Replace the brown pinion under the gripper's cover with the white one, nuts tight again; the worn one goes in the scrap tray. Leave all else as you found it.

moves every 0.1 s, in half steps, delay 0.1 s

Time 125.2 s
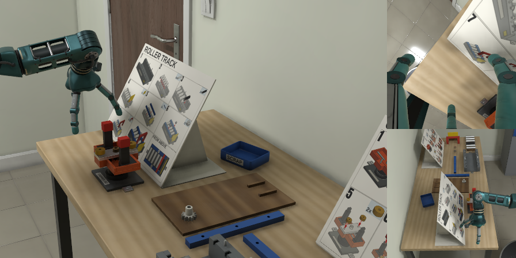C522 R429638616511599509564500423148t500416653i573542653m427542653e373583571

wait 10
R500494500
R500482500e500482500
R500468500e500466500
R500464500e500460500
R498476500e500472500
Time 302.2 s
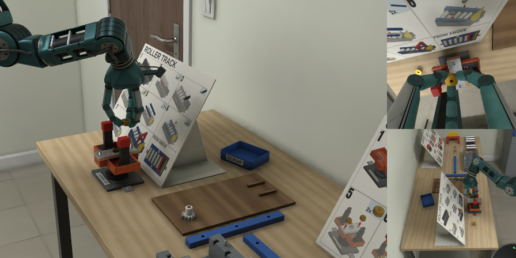C522 R461619565501600500472500404019t500482652i516509652m485509652e394573564

R409488558500536502500
R405498557500536500500
R407508555500534500500
R414518552500532500500
R429536544500530502500
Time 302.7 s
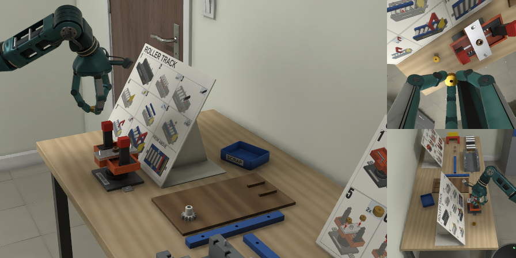C522 R438617579501600500444500417019t500482652i516509652m485509652e370584573

R445554534500524502500
R465568521500518500500
R480572511500514500500
R491572505500510500500
R496570501502506500500
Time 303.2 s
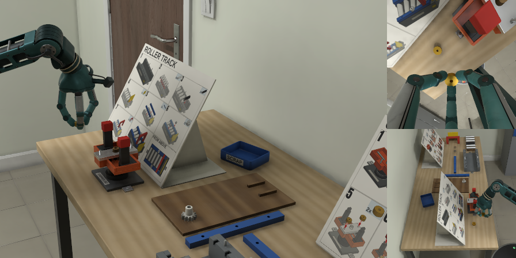C522 R427631585500600499431499428019t500482652i516509652m485509652e351586576

R500570500500506498500
R500568500500506498500
R498564500500504500500
R498556500500504500500
R500540500
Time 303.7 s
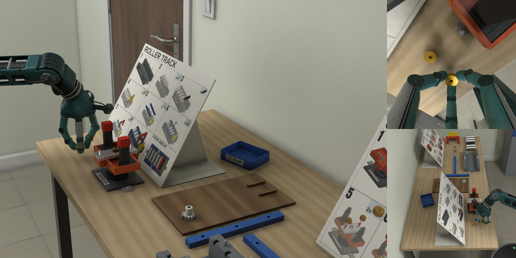C522 R427650586499600500427499432019t500482652i516509652m485509652e349586576

R500526500
R502512500
R500504500
R500500500
hold
R500500500t500509496i488494495m512492494
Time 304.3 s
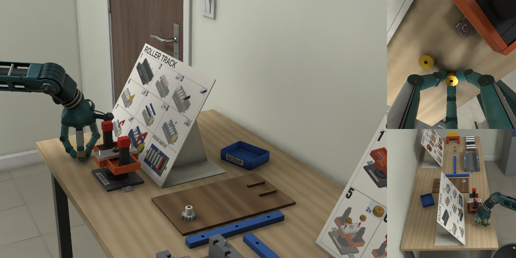C522 R427655586500600500426499433019t500482652i516509652m485509652e349586576

Rt500503499i496498498m504497498
Rt500499500i501500500m499500500
Rt500499500
Rt500498500i501501500m499501500
Rt500498500i502501500m498501500
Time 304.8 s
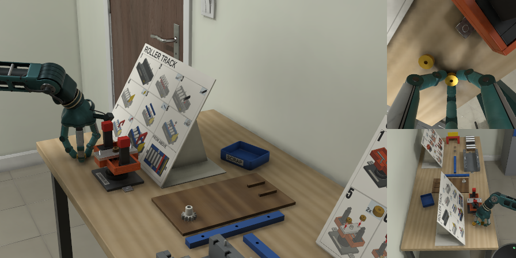C522 R427655586500600500426500433023t500480652i517510652m483510653e349586576

Rt500494500i505503500m494503500
Rt500488500i509505500m488507500
Rt500487500i511506500m488507500
Rm492505500
hold
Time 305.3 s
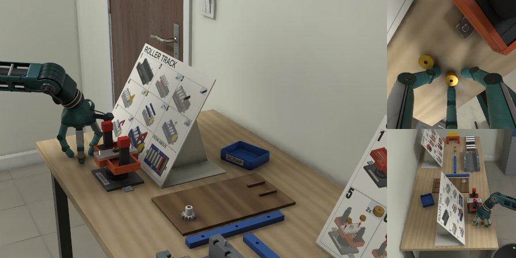C522 R427655586500600500426500433048t500467652i527516652m472516652e349586576

Rt500499500
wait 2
R500498500
R500486500
R500470500500500498500
R500448500503502494500
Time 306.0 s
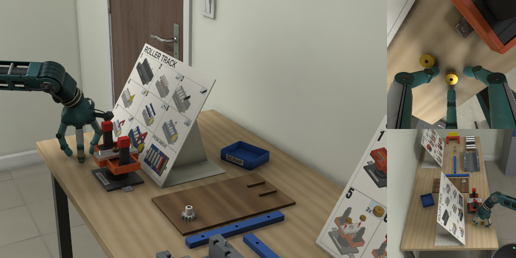C522 R427653586500600500426500433053t500465652i530517652m470517652e349586576

R500432498507504491500
R508420489510506487500
R515418478513506482500
R530422462515508478500
R542430447520510475500
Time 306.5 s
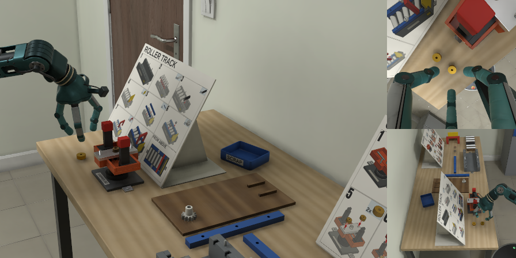C522 R429634583512599508424514436053t500465652i530517652m470517652e344586577

R552438435520510473500
R554444431520510473500
R557448429518510472500
R554452431518510472500
R552464435520510473500
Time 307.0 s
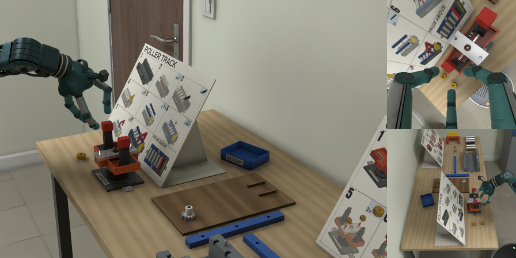C522 R443619567536590522426543448053t500465652i530517652m470517652e351586576

R544484444520510475500
R532518458516510476500
R518550476513508480500
R511564494510506485500
R510562503505506491500
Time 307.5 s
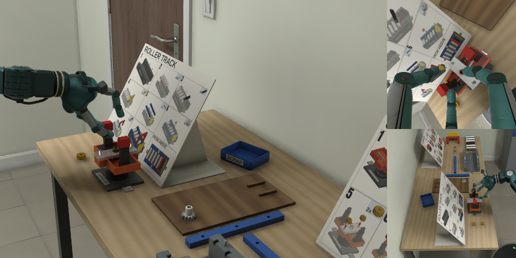C522 R452621556556577532434564462053t500465652i530517652m470517652e357586572

R515552510
R520540513
R521530511500500500500
R513528508
R506524503
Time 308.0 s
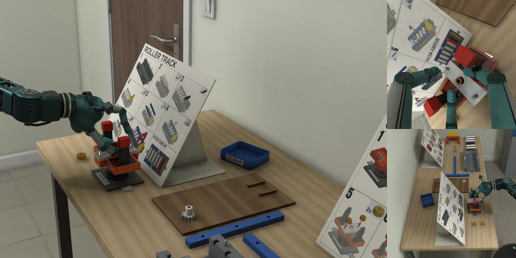C522 R457633558558574532435567464053t500465652i530517652m470517652e359585571

R502518500
R500510500
hold
hold
Ri491495500m509495500
Ri489493500m511493500
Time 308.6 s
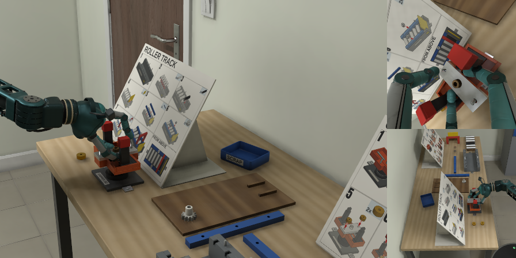C522 R457636558559574532435567464053t500465652i530517652m470517652e360585570

Rm512493500
Ri487493498m514492498
Ri484491496m516491496
Rm515491496
hold
hold
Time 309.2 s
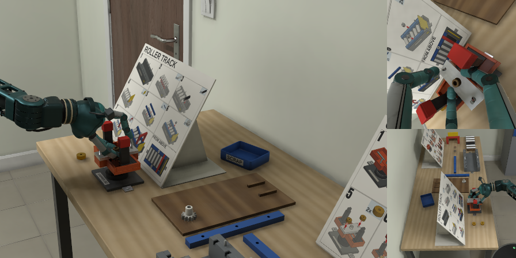C522 R457636558558575532435567464046t500465652i525515655m474515656e360585570

hold
R502494502
R502484502
R502476502
R500470500
R493466495
R483460491
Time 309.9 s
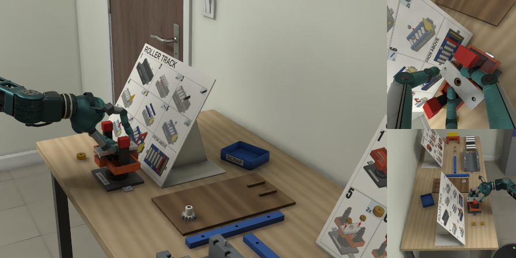C522 R457632559558575532434566464046t500465652i525515655m474515656e359585571

R479446493
R478432501500498500500
R471438530500496500500
R459454563500496500500
R451468586500496500500
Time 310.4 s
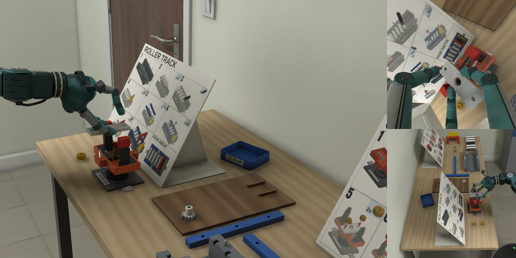C522 R452618559558575532435567463046t500465652i525514655m474515656e354586574

R448476592500496498500
R446490591
R449506586502496500500
R458530569502496500500
R471550550
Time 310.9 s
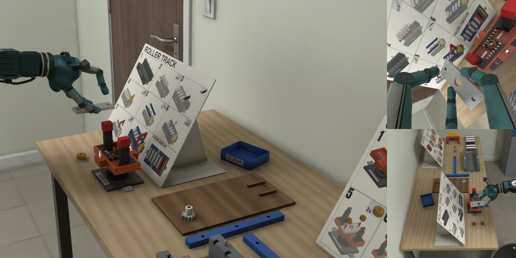C522 R439614582557575534436566461046t500465652i525514655m474515656e335584584

R481564532
R491570519500498500500
R497570508
R500568500
R500568498
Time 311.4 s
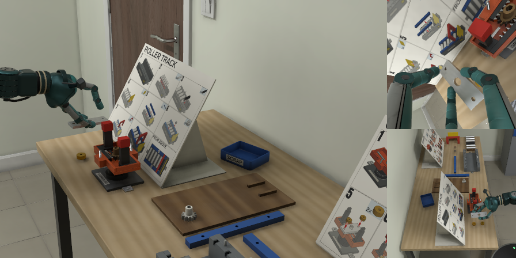C522 R434629590557574535437567460046t500465652i525514655m474515656e329583584

R500568498
R498562500
R500554500
R500540500
R500526500
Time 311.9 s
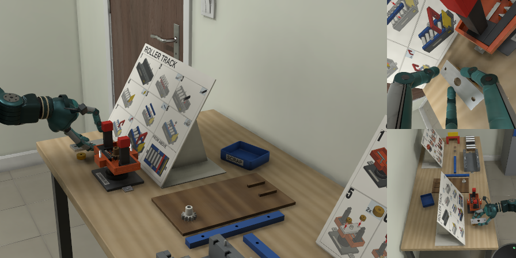C522 R434646590557574535437567461046t500465652i525514655m474515656e335584582

R498512500
R498506500
hold
hold
Ri489493496m512493496
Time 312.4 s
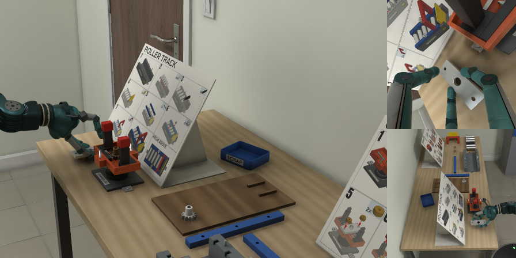C522 R434649589557574535437567461046t500465652i525514655m474515656e337584581

Ri496498499m504498499
Rt500499500i501500500m499500500
Rt500498500m499501500
Rt500497500i501501500m498501500
Rt500497500i502501500m498501500
Rt500495500i505503499m495503499
Rt500497500i507504497m495503497
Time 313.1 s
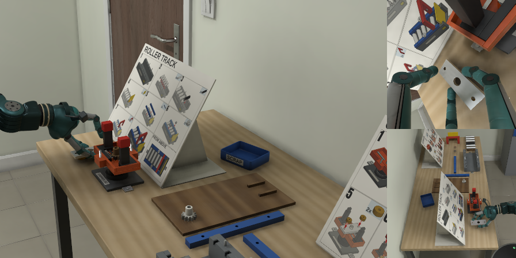C522 R434649589557575535437567460053t500461653i528516656m471517656e337584581

Rt500499500i503502497m497502497
Rt500503500i500500498m500500498
Rt500504500m501499499
R502496500t500505500
R500484500t500504500i499499500m501499499
R500468500
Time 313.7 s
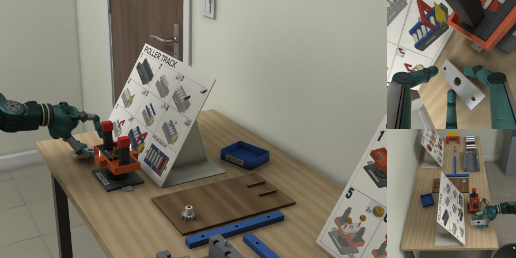C522 R434649589557574535437567460056t500463653i531518653m469518653e337584581

R500446500500500502500
R500430500497500504500
R500416500495500507500
R504406499494500511500
R516406486491500517500
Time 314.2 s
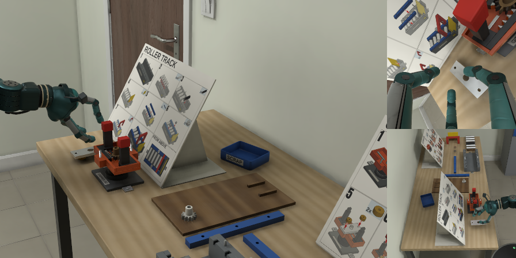C522 R434635589554577534435564459053t500465653i530518653m470518652e331583583

R529416466487502522500
R542440445484504528500
R550462430481504532500
R556482423481504534500
R558492421481504534500
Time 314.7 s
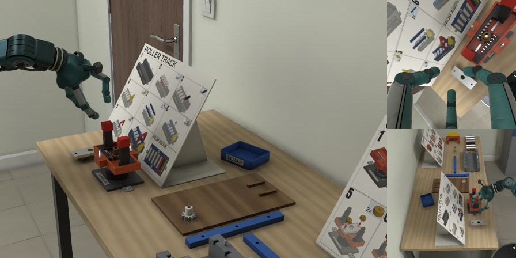C522 R441617579538590523423544454053t500465653i530518653m470518652e344586578

R555500427481504534500
R550502432481502534500
R540506447482502530500
R530508462482502526500
R517510480487502520500
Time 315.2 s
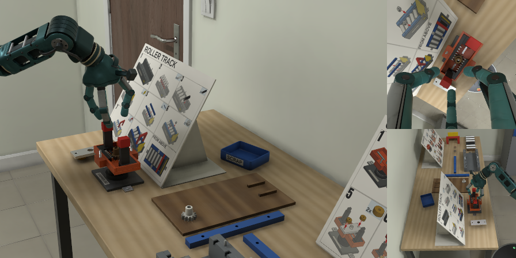C522 R454617561511599507414513451053t500465653i530518653m470518652e373583569

R507508491492502513500
R500506498495500505500
R500502500498500502500
hold
hold
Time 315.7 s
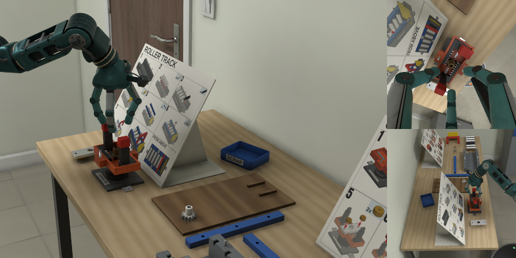C522 R455619558500600500412500452053t500465653i530518653m470518652e380580568

hold
hold
R500514500t500506500i495497500m505497500
R500530500t500511500i490494500m509495500
R498546500t500508500i493496500m507496500
R498550500t500509497i487493495m512493496
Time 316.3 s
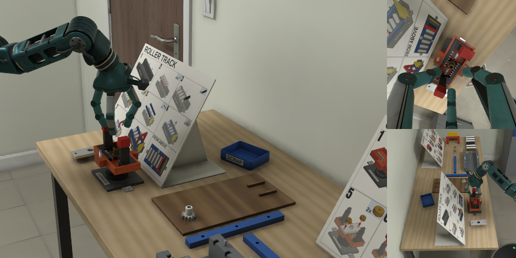C522 R456622558500600500412500452043t500471653i526515653m473515652e379581568

R500548500t500502500i498499500m501499500
R500542500t500503499i496498499m503498499
R500534500t500513495i484491492m516491492
R500526502t500500501i501500501m500500501
R500520500t500503499i495497498m505497498
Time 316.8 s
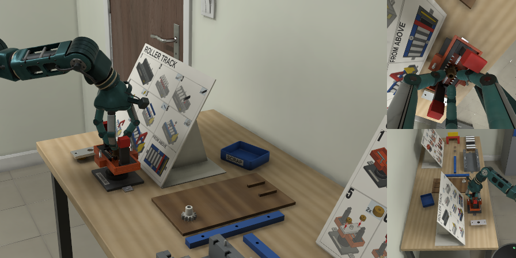C522 R456633558500600500412500452019t500481650i515508650m484509650e377581568

R500518500t500492504i509505505m492505505
R500512500t500495502
Ri507504503m494504503
Ri503502501
Rm499501500
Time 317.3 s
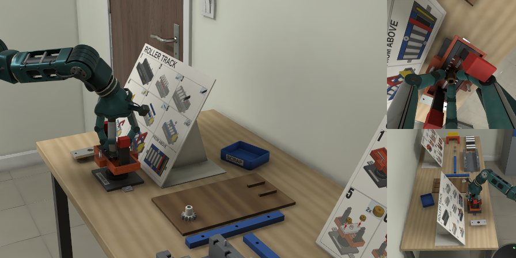C522 R456637558500600500412500452027t500477653i518511652m481511652e377581568

Rt500503500i497498500m503498500
Rt500506500i495497500m505497500
hold
Rt500506500i495497500m505497500
Rt500506500i495497500m505497500
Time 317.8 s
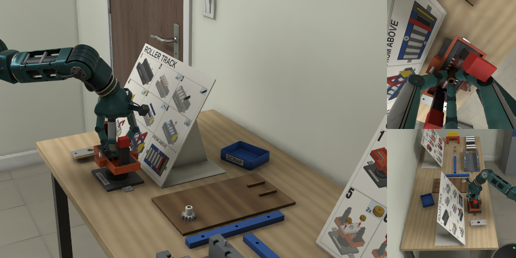C522 R456637558500600500412500452019t500483653i515509653m484509653e377581568

Rt500506500i495497500m505497500
Rt500502499i498499499m502499499
Rt500504498i495497497m505497497
Rt500504497
hold
hold
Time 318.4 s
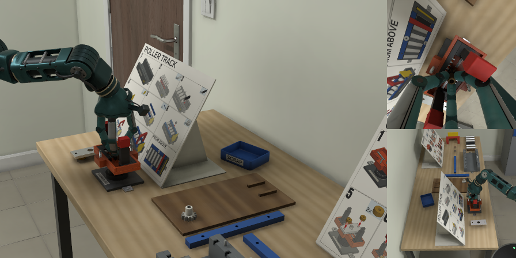C522 R456637558500600500412500452013t500486653i513507653m487508653e377581568

hold
R500490500
R500480500
R500474500
R500472500
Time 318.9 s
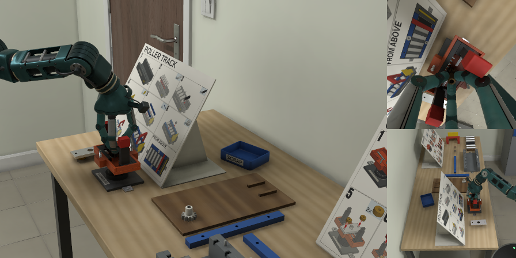C522 R456634558500600500412500452013t500486652i513507653m487508653e377581568

R500462500
R500450500
R500436500500500498500
R500430500501500494500
R496440499502502484500
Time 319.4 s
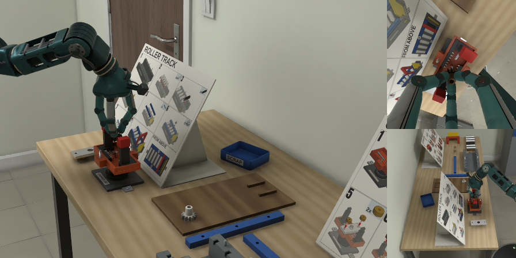C522 R456622558501600500412501452013t500486652i513507653m487508653e378581568

R492458501506504473500
R486470502507504467500
R482474501507504465500
R480478501507504465500
R481480503507504465500
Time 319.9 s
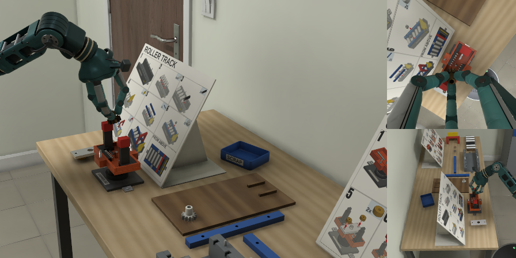C522 R453612558527596504414526455013t500486652i513507653m487508653e367584570

R481480503507504465500
R481482503507504465500
R482484501507504465500
R484486502507504465500
R488488502507504467500
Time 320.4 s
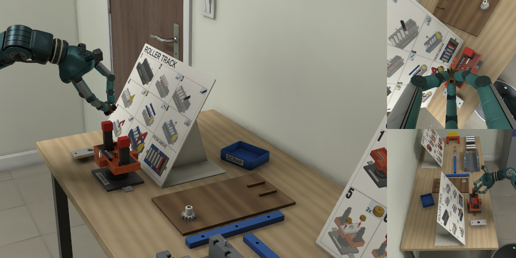C522 R450607559556583509426554460013t500486652i513507653m487508653e350586577

R490492501506504471500
R494498499505502479500t500503499
R498502500502502486500
hold
R500500500500500498500
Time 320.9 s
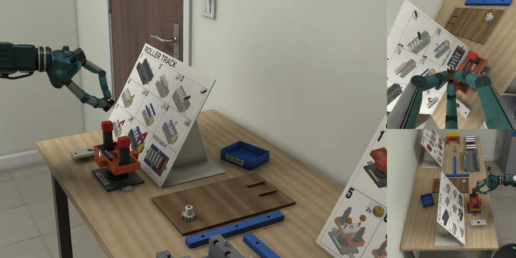C522 R448605559571570510437569465013t500486653i513507653m487508653e341585582

hold
R500500500
hold
B500500504
B500500511
B500500521
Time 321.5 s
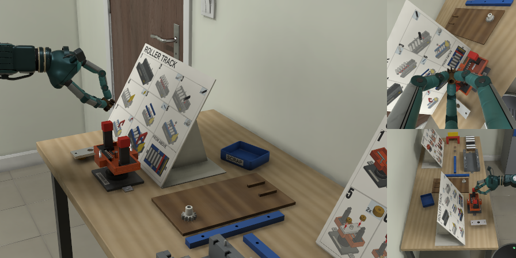C522 R448605560571569511438570464013t500486653i513507653m487508653e341585583

R500500502 B500500529
B500500537
B500500545
B500500553
B500500559
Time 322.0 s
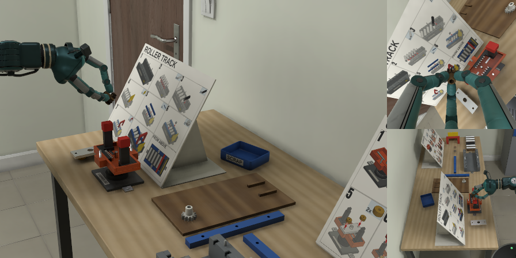C522 R447605573569569519442569457013t500486653i513507653m487508653e338585583

R500500502 B500500565
B500500571
B500500577
B501500580
B501500583
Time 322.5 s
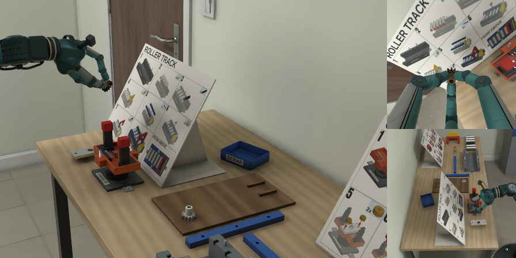C522 R441605600562569536455569444013t500486653i513507653m487508653e333585582

B500500586
B500500588
B500500589
B501500589
B500500588
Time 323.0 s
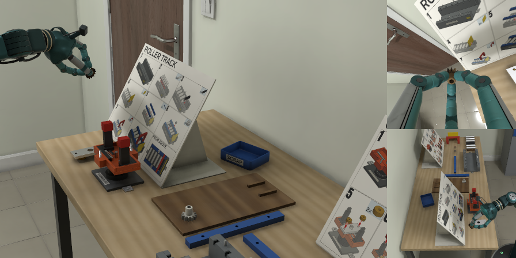C522 R424605629549569553474569433013t500486653i513507653m487508653e327585579

B501500586
B500500583
B500500580
B500500575
B501500571
